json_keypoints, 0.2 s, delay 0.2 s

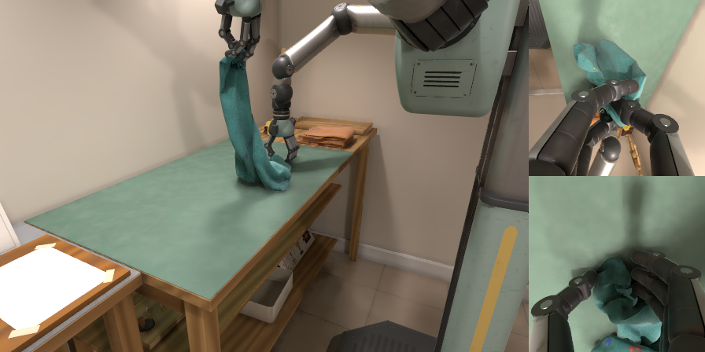R 529 -188 839, 0 0 -100, -100 -1 0, 40, tips 0 -33 145, 23 25 147, 0 25 147, -23 26 147. L 486 133 1203, 26 -25 -93, 97 7 25, 0, tips 0 1 139, 23 14 139, 0 -15 150, -23 9 141. Base. Camera 34 819 1207, 46 -81 -36, -87 -49 -1
{"right": {"points": [529.4, -187.6, 959.1, 559.7, -187.5, 839.1, 499.2, -187.9, 839.1], "thumb": [0.0, -32.7, 145.3], "index": [23.0, 25.5, 146.9], "middle": [0.0, 25.5, 146.9], "ring": [-23.0, 25.7, 147.0]}, "left": {"points": [455.1, 163.3, 1315.3, 495.8, 133.6, 1206.0, 476.5, 132.2, 1201.0], "thumb": [0.0, 0.7, 139.5], "index": [23.0, 14.3, 138.8], "middle": [0.0, -15.1, 149.8], "ring": [-23.0, 8.8, 140.6]}, "base": [0.0, 0.0, 0.000]}

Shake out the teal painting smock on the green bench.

{"right": {"points": [529.3, -187.7, 959.1, 551.2, -187.6, 839.2, 507.6, -187.8, 839.1], "thumb": [0.0, -23.8, 145.3], "index": [23.0, 16.1, 146.9], "middle": [0.0, 16.1, 146.9], "ring": [-23.0, 16.3, 147.0]}, "left": {"points": [454.8, 163.3, 1315.6, 495.7, 133.6, 1206.2, 476.4, 132.2, 1201.2], "thumb": [0.0, -14.4, 129.8], "index": [23.0, 14.5, 138.8], "middle": [0.0, 11.3, 138.1], "ring": [-23.0, 10.4, 139.8]}, "base": [0.1, 0.1, 0.000]}
